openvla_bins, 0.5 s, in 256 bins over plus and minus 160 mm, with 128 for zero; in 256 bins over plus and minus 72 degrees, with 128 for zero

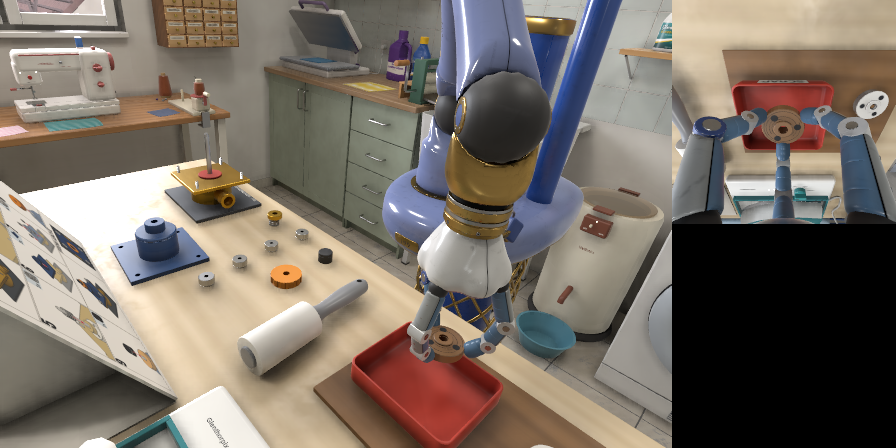R 123 131 463, -6 87 48, 19 48 -85, 43, tips 0 -30 146, 26 15 146, -26 13 146. Base. Camera 410, 6 -88 -48

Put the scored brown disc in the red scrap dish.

127 138 133 128 128 128 51 128 128 128 128 128 128 128 129 128 128 128 128
